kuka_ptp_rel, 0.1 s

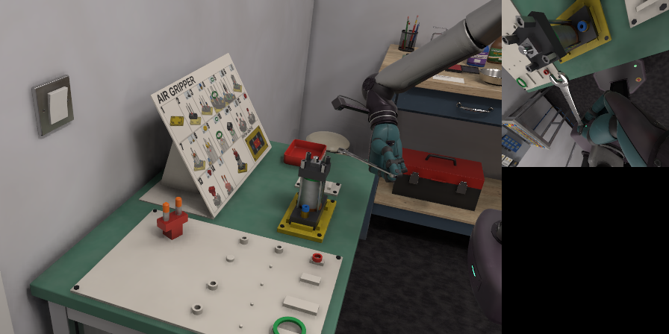R joints 60 31 31 106 15 89 30, 330 -44 142, -44 90 -3, 5 0 -100, 0, tips 15 36 125, 17 50 125, 7 45 63, -10 43 56, -22 42 51. Torso joints 634. Base. Camera 344 881 588, 27 -85 -46, -94 -33 6

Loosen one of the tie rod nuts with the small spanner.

PTP_REL {A1 -0.07, A2 0.36, A3 -0.14, A4 0.27, A5 -0.17, A6 -0.57, A7 -0.18}
